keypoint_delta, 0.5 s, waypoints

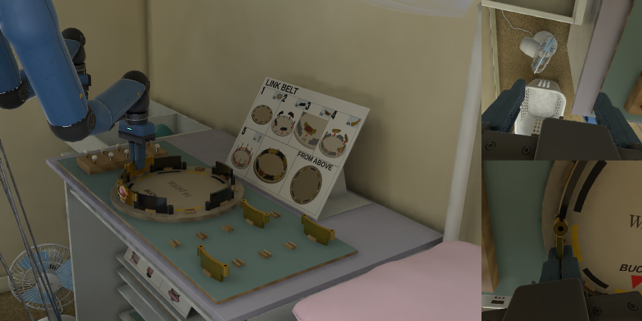R -271 590 1562, 0 100 0, 79 0 -61, 7. L -507 525 1856, 0 100 0, 57 0 -82, 94. Base. Camera 648, 1 34 94, 100 -2 0

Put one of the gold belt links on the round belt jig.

R500505500507500495496499503 L500500500 B500500500
